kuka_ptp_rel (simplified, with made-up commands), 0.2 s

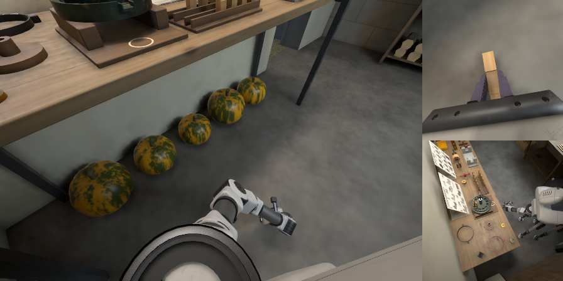R joints 27 49 123 63 156 71 -137, 508 -381 27, 60 3 -80, 6 -100 1, 23. Torso joints 231. Base. Camera 245 -21 1018, 63 -17 -76, -26 -96 0

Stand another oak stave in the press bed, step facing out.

PTP_REL {A1 -2.31, A2 2.42, A3 0.09, A4 5.83, A5 -0.50, A6 3.43, A7 0.32}
GRIP(0.0)
